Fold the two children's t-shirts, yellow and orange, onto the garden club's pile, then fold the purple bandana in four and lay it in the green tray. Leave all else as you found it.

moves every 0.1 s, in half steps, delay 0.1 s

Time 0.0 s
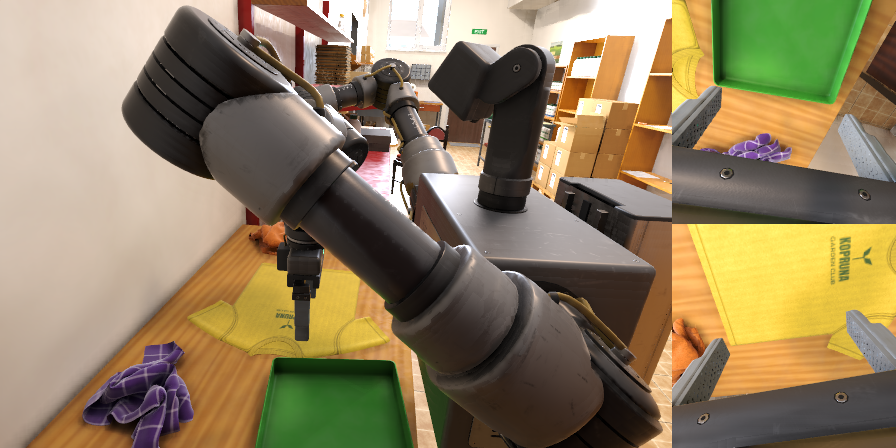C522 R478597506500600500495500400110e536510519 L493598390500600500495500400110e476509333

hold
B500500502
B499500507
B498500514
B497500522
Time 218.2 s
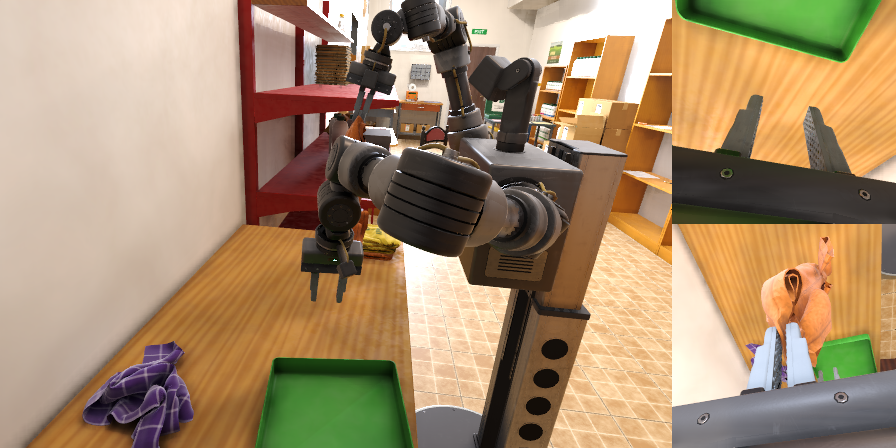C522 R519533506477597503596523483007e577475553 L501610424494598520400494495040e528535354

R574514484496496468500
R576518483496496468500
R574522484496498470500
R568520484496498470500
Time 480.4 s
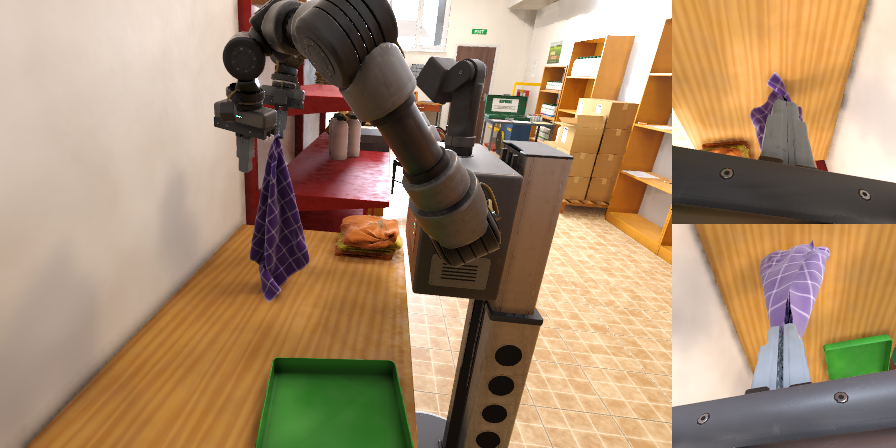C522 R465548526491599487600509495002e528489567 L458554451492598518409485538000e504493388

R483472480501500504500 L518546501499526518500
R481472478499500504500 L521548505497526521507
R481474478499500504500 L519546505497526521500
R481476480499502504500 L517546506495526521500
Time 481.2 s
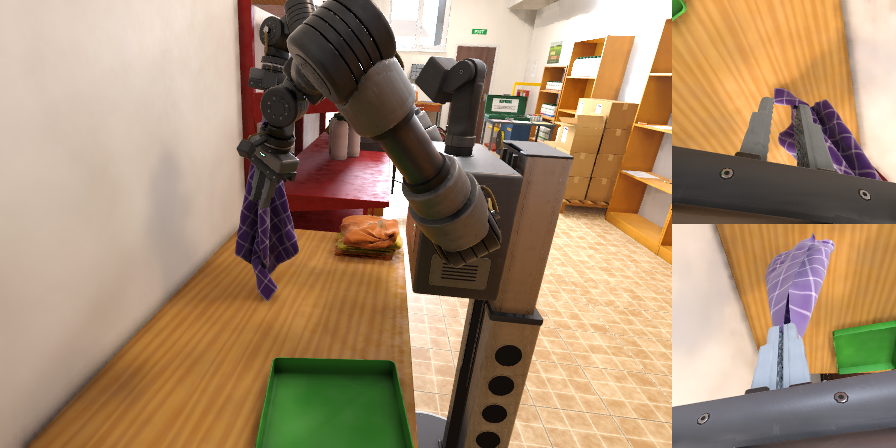C522 R458538518486598486599513495002e526486553 L464572452471594519434466567022e502497380

R476488475499500504500 L506544511491524521500
R476492473499500506500 L504544512489524522506
R476494473499502506500 L502542514489524520500
R476496471499502506500 L502542516487524520500
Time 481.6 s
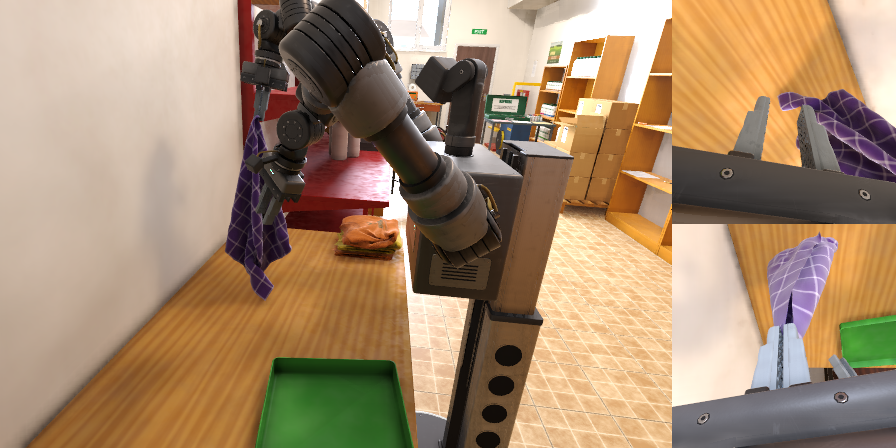C522 R453535513483597485599516495002e525486546 L466581454461590519451462579028e499498383

R476496471499500506500 L503540520487524522500
R473494469499500506500 L501540522485522522506
R473494469497500506500 L500540528485522522500e483498577
R473496467497500506500 L497540533483522521500
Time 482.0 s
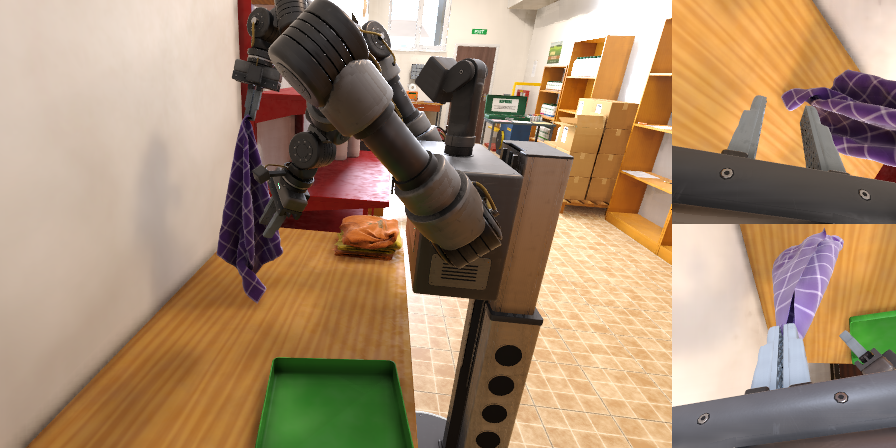C522 R449534507479597485598520494002e522488540 L466589458451586518470464589034e495499393

R473498467499500508500 L497540535483520521500
R471496466499502508500 L495538539483520521505
R469494464499502508500 L495538539481520521500
R469494464499500508500 L493536539481518521505
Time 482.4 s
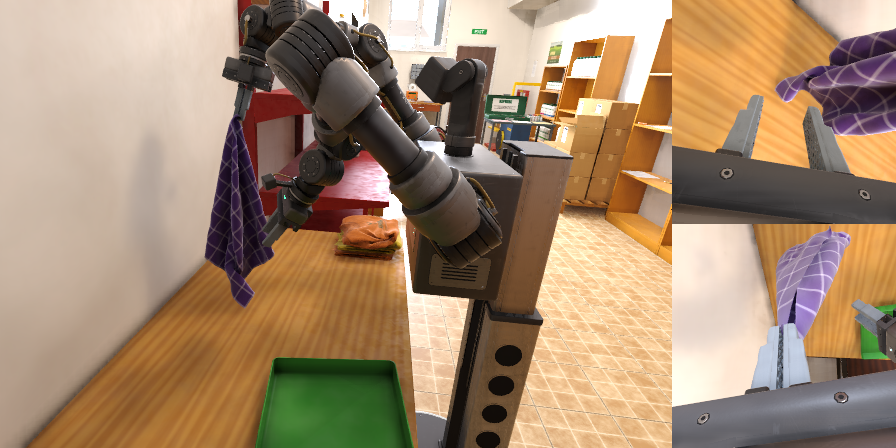C522 R443534500475595484597525494002e519490534 L465597465442580516488472595039e491500411

R469498464499500508500 L494538541479516521500
R469500466497500508500 L492536544478516519500
R470500470497500508500 L492532544480516517500
R472500472499502508500 L491528540484514514500
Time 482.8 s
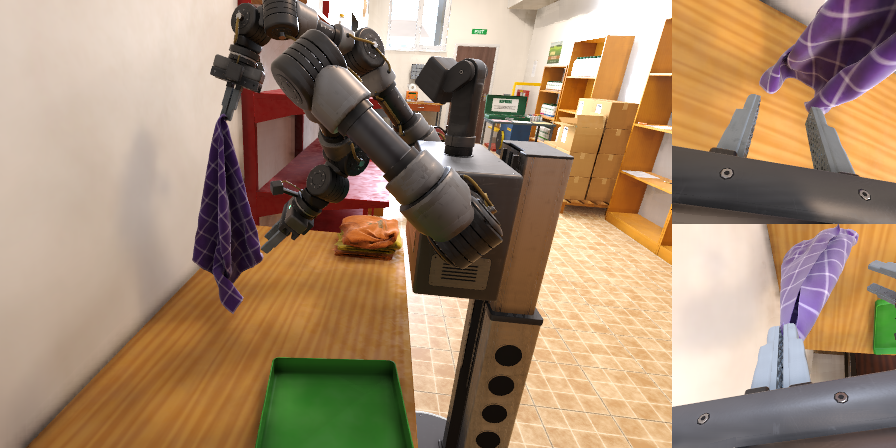C522 R437533493470594483595529493002e517493526 L464604473433574512502486599044e490505433

R478500475 L494524531486510512500
R483500478499500504500 L495518525488508512500
R486498484499500504500 L497512519491506509500
R490498489 L498508514495504507500
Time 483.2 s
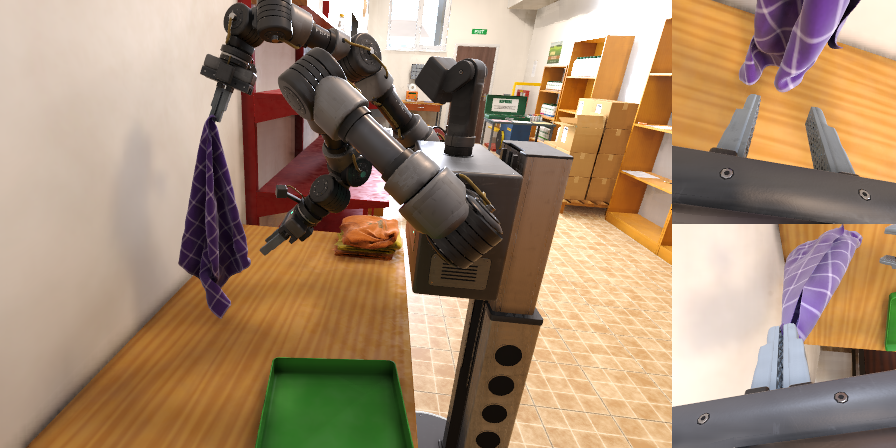C522 R432534488467593483594533492002e514496521 L462609479428569510511497599044e492510448

R495500495500500502500 L497504508496502503500
R497500496 L498502502
L500500500
hold
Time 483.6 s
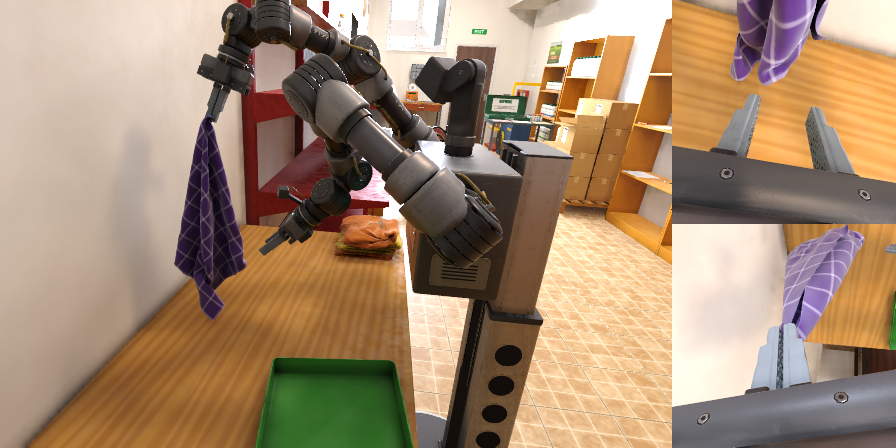C522 R431533487465592482594534493002e514497519 L461610481426567509513500599044e492512451

hold
hold
hold
hold
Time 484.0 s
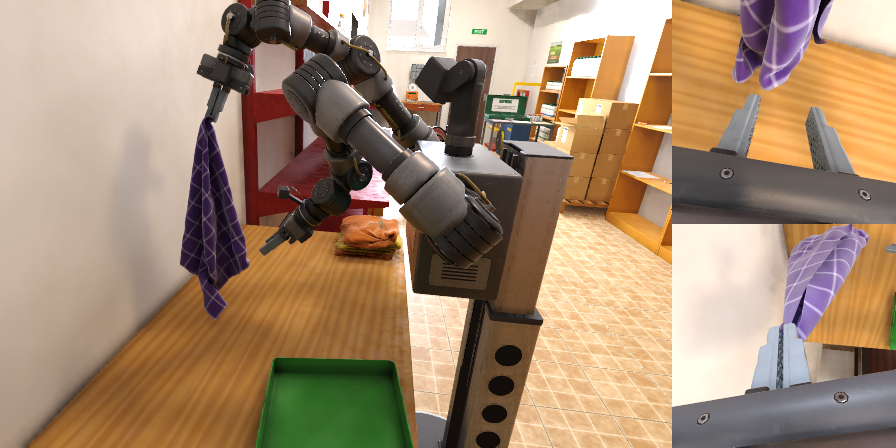C522 R431533487465592482594534493002e514497519 L462610482426567509513500599044e492512451

hold
hold
hold
hold
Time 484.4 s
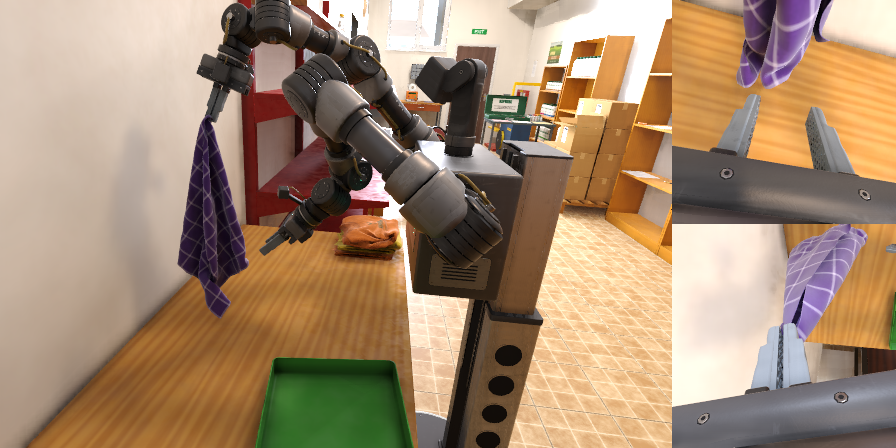C522 R431533487465592482594534493002e514497519 L462610482426567509513500599044e492512451

hold
hold
hold
hold
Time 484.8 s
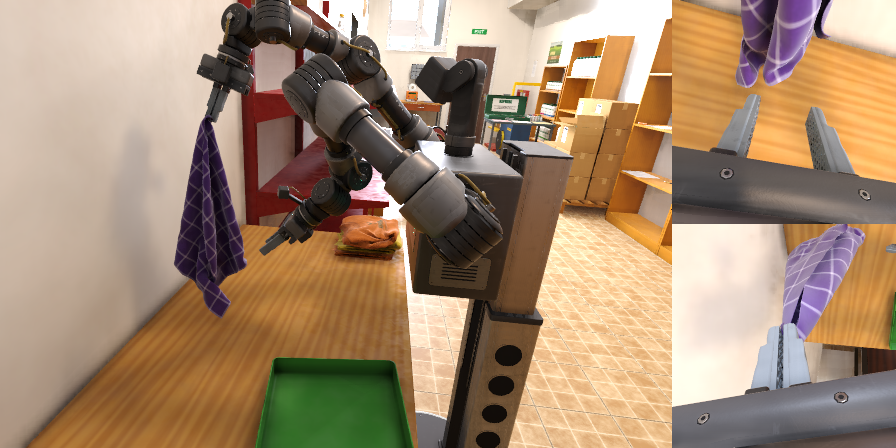C522 R431533487465592482594534493002e514497519 L462610481426567509513500599044e492512451

hold
hold
hold
hold
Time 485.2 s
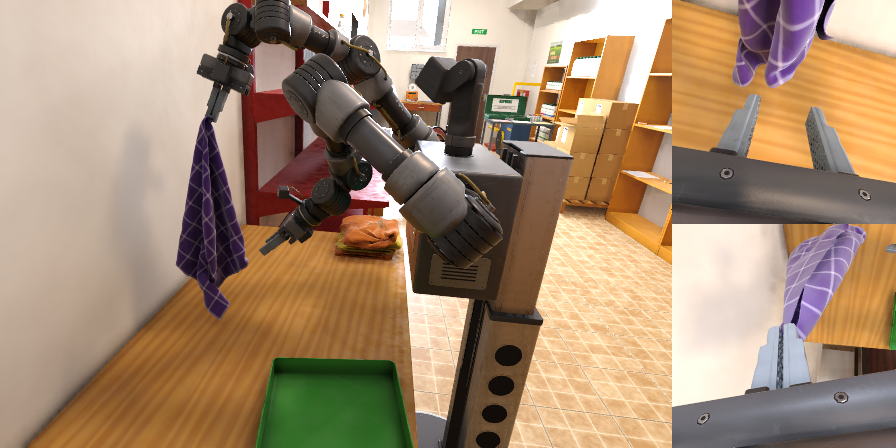C522 R431533487465592482594534493002e514497519 L462610482426567509513500599044e492512451

hold
hold
hold
hold
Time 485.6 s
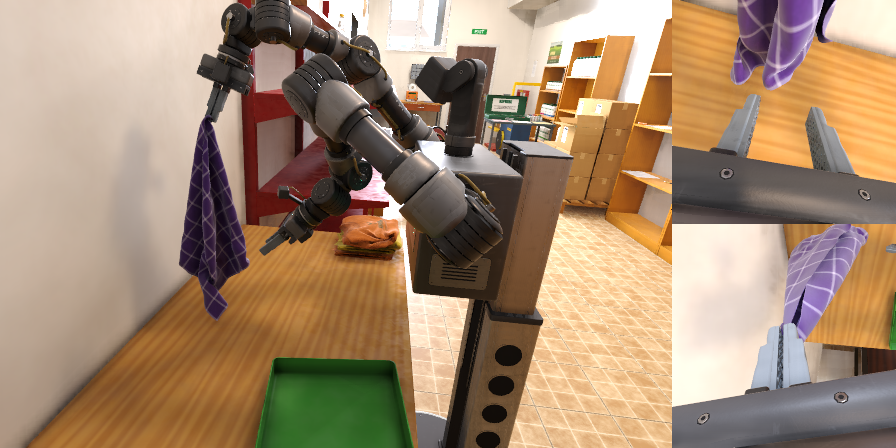C522 R431533487465592482594534493002e514497519 L462610482426567509513500599044e492512451

hold
hold
hold
hold
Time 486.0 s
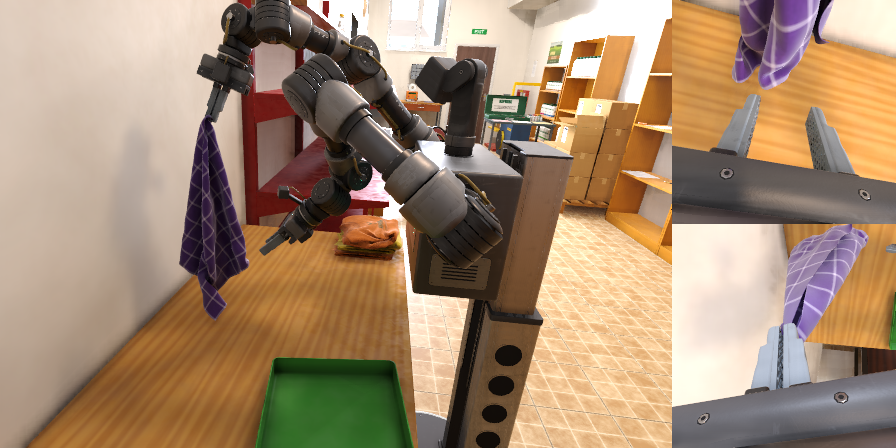C522 R431533487465592482594534493002e514497519 L462610482426567509513500599044e492512451

hold
hold
hold
hold
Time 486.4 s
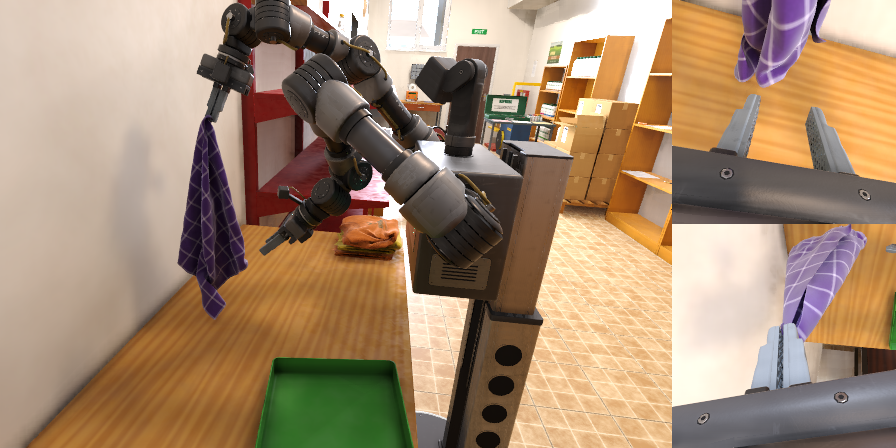C522 R431533487465592482594534493002e514497519 L462610482426567509513500599044e492512451

hold
hold
hold
hold
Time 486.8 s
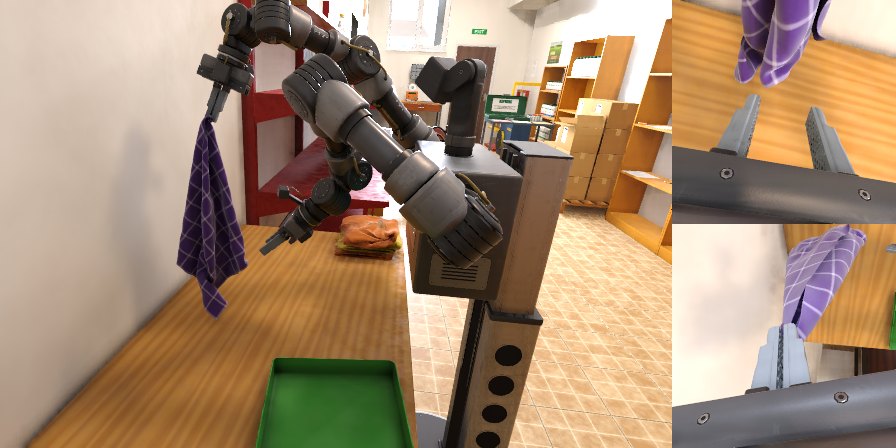C522 R431533487465592482594534493002e514497519 L462610482426567509513500599044e492512451

hold
hold
hold
hold
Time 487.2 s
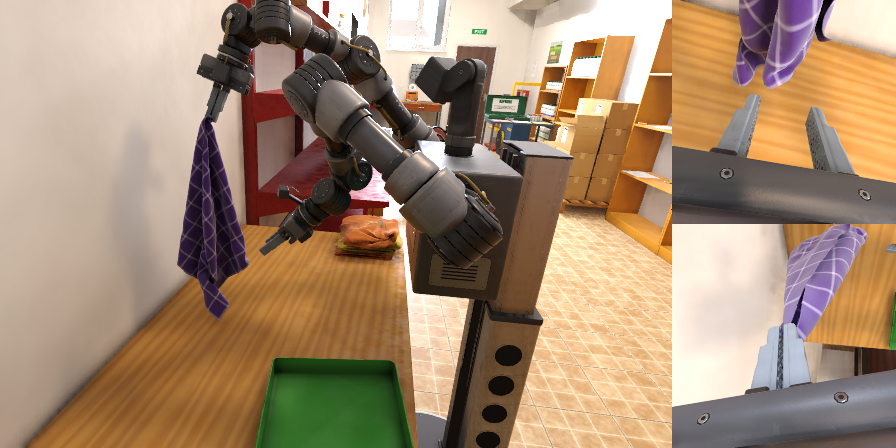C522 R431533487465592482594534493002e514497519 L462610482426567509513500599044e492512451

hold
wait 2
R499504496 L500502500
R499510494 L502508502e503502510
R498522488 L503514506
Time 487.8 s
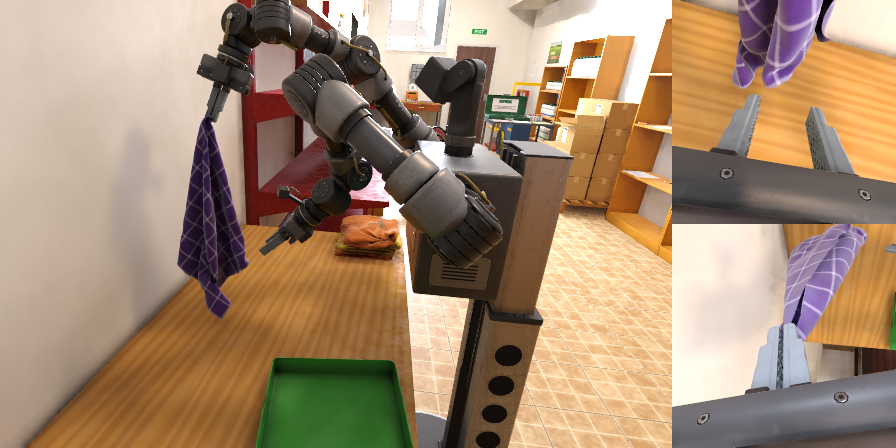C522 R431534487465592482594534493002e514498519 L462610482426567509513500599044e492512451

R498530488502500498500 L503520510502500500500
R497540490 L504524512502500498500
R497544492502500498500 L502526512
R497546496 L502530516502502498500
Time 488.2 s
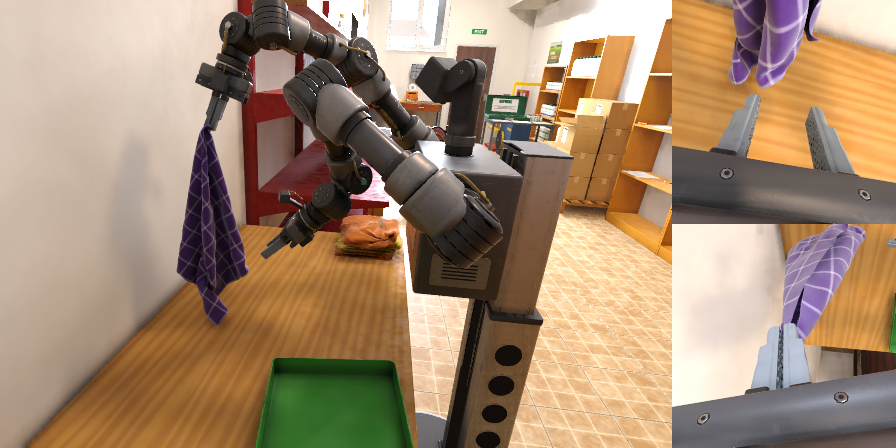C522 R431539485466593483594533493002e512499520 L462614483427567510513499599044e492515454

R498546500502500498500 L503532520502502498500
R502542512 L501532524503502495500
R503540520 L498528527
R504532530500500498500 L496526527503502495500
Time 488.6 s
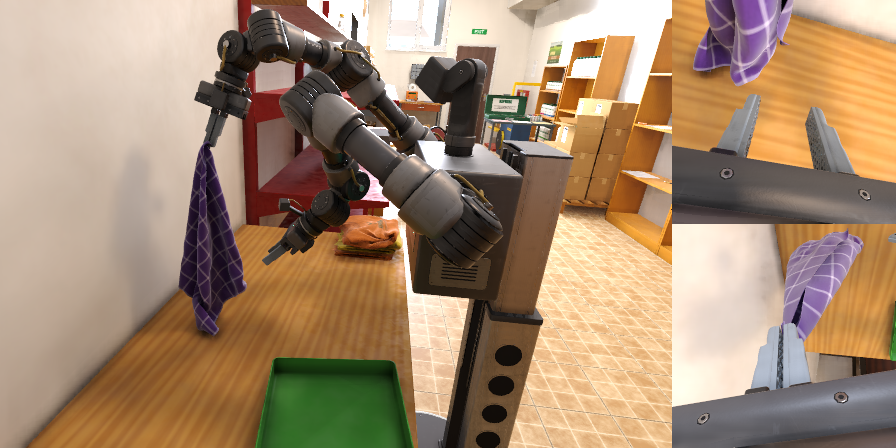C522 R430548485467593484594532493002e509501525 L462620487428569511514498599044e490520457

R505530536502500498500 L496524527503502495500
R506524540e500496546 L493522525503502495500
R505520538e502496546 L493518523
R505514536e502496540 L495516519502502498500
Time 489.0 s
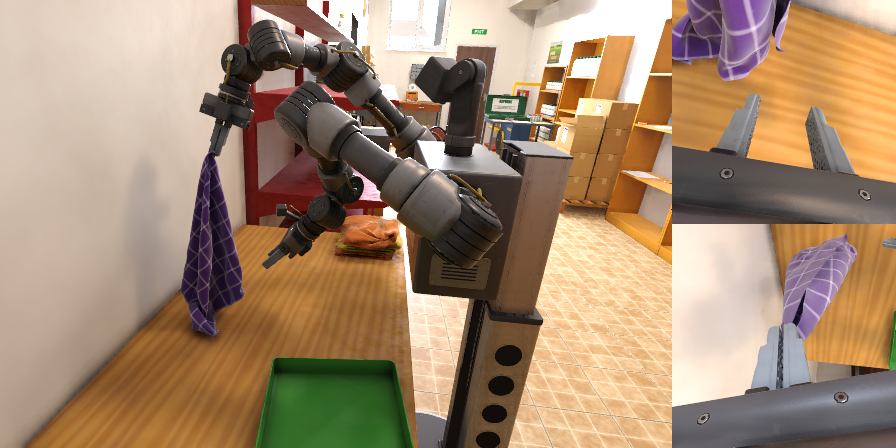C522 R431555491468594485595531493002e507501535 L461625492430570513514495599044e488525458

R504512530500500498500e499500533 L498512516502502498500e485520494
R503508522 L497508510502500498500e480520487
R502506514 L499506506502500498500e482520488
hold
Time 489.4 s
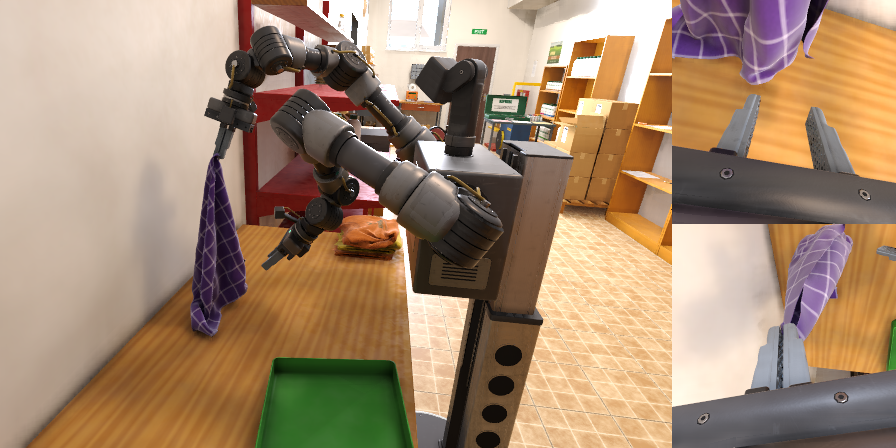C522 R432557497469594485595531493002e507501542 L461627495432571515515494599044e485529457

hold
hold
hold
L500500500
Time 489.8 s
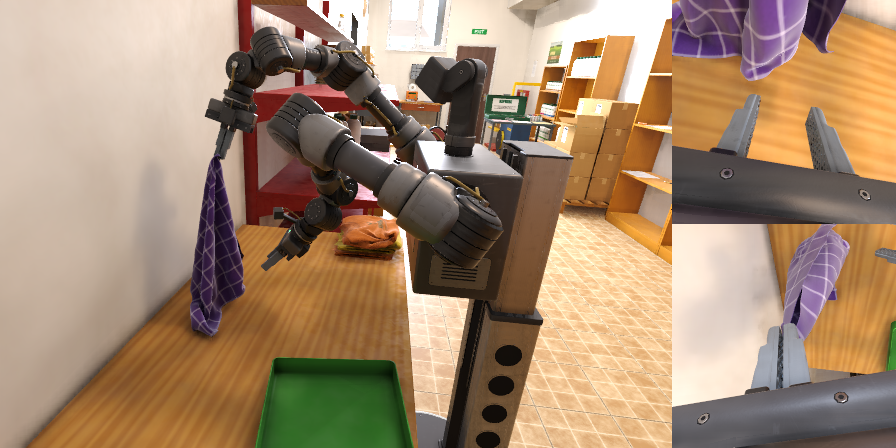C522 R432557498469594485595530493002e507501543 L460628496432572515515494599044e484530456

hold
R500500500
hold
hold
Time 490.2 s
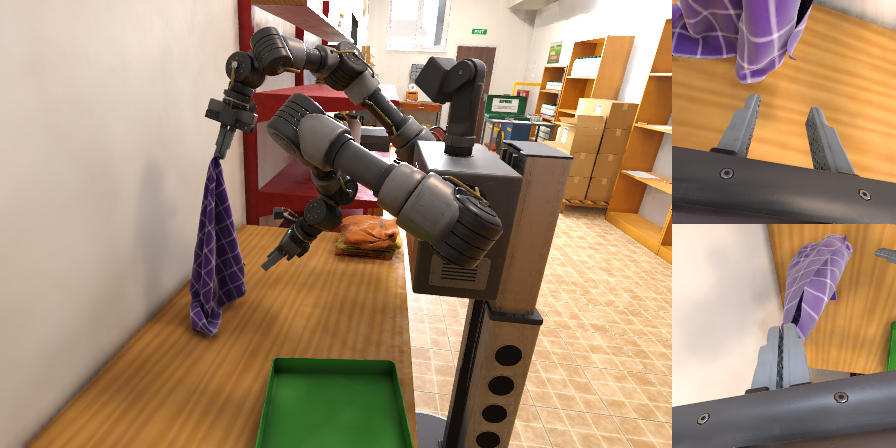C522 R432557498469594485595530493002e507501543 L460628496432572515515494599044e484530456

hold
hold
hold
hold
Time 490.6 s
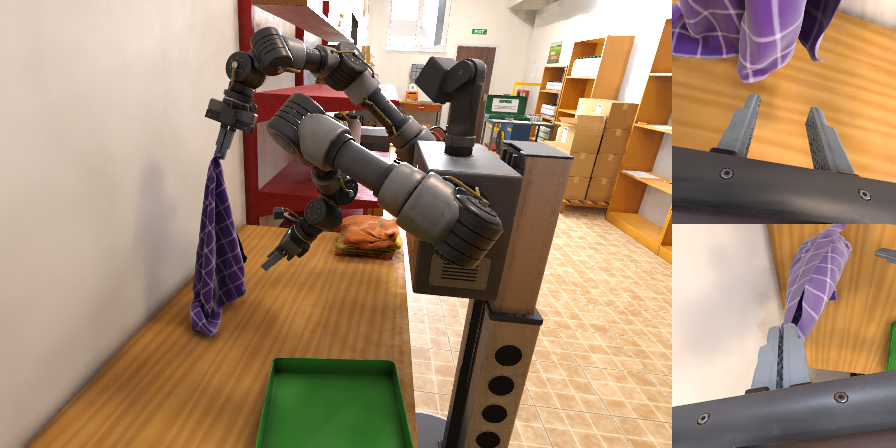C522 R432558498469594485595530493002e507501543 L460628496432572515515494599044e484530456

hold
hold
hold
hold
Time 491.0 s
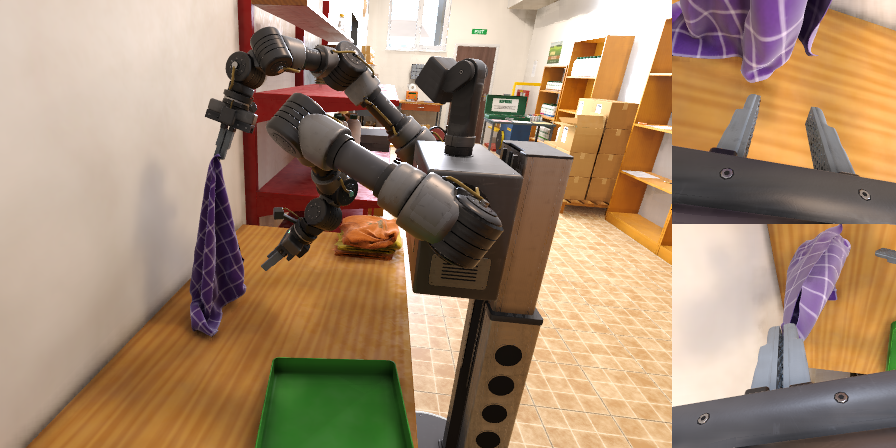C522 R432558498469594485595530493002e507501543 L460628496432572515515494599044e484530456

hold
hold
hold
hold
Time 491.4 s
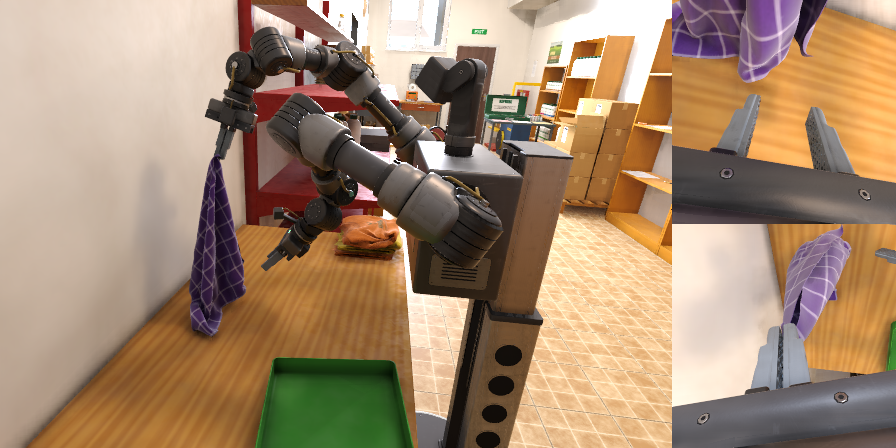C522 R432558498469594485595530493002e507501543 L460628496432572515515494599044e484530456

hold
hold
hold
hold
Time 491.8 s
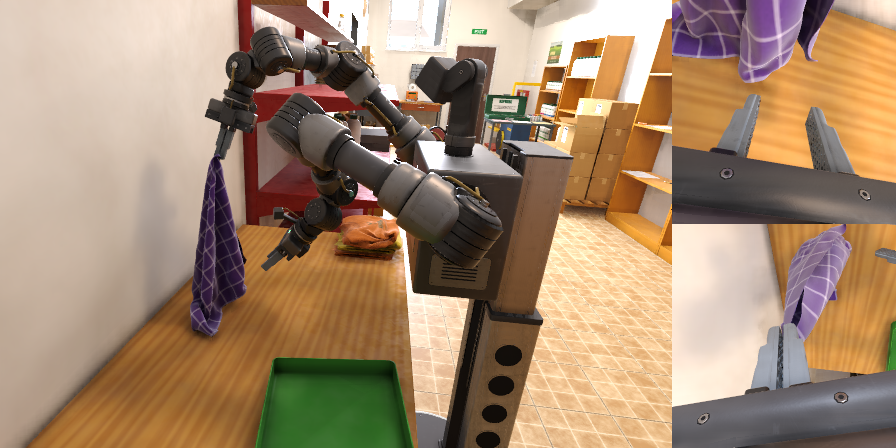C522 R432558498469594485595530493002e507501543 L460628496432572515515494599044e484530456

L497498505500500500496
L494496513498498500500
L489494522498496500500
L484494529496496501500
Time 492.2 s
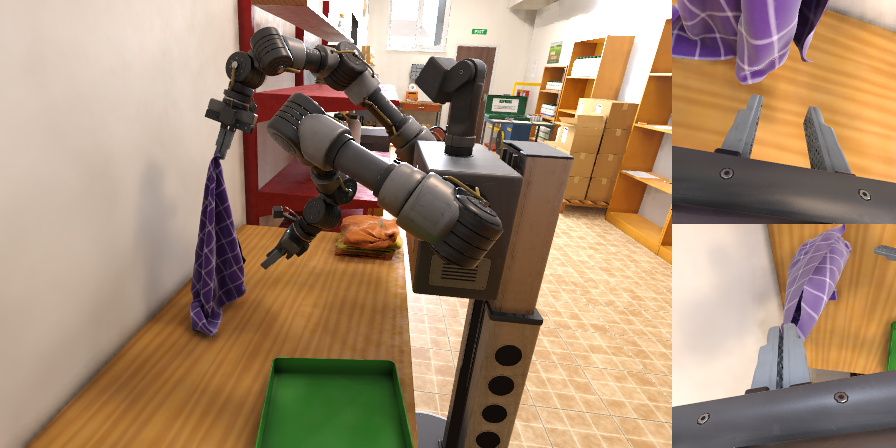C522 R432558498469594485595530493002e507501543 L459627497432572514514494599040e484530456

L474494530496494501500
L468498529494492501500
L463502523494492501500
L460508518496492501500
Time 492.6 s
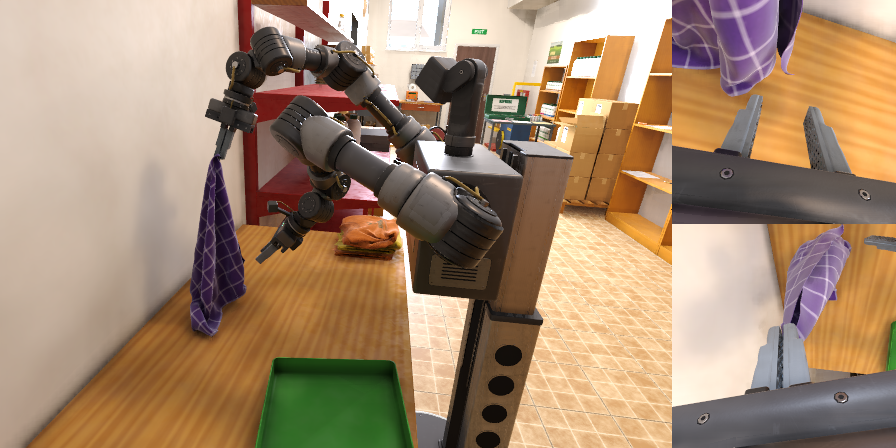C522 R432558498469594485595530493002e507501543 L454627503431572509510498599040e485532459

L467508511498494500500
L477508505498496500500
L488504502
hold
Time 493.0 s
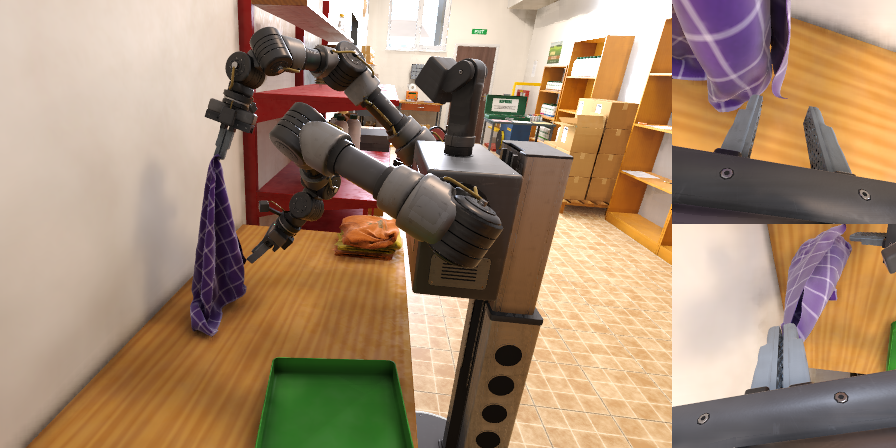C522 R431558498469594485595530493002e507501543 L448628505431572504506500600040e485535461

hold
L500500500
hold
hold
hold
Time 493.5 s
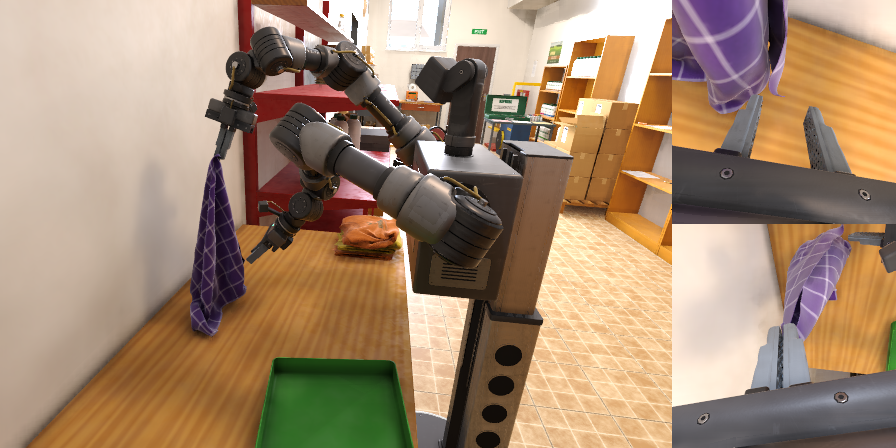C522 R432558498469594485595530493002e507501543 L448628505431572504506500600040e485535461

L496500499
L490502499
L482504501
L476504499e489514491
L472506502e482522484
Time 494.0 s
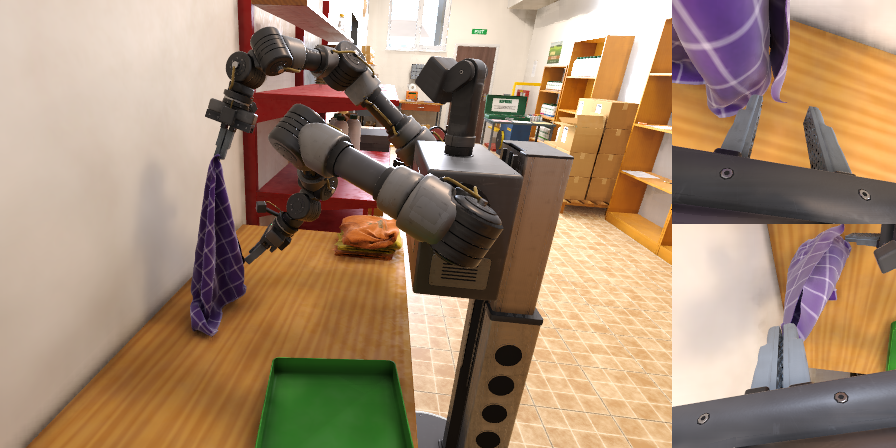C522 R432557498469594485595530493002e507501543 L446629505431572504506500600040e484536460

L472508502e482524484
L474510502e486522490
L476508501e491516495
L482506502e491516495
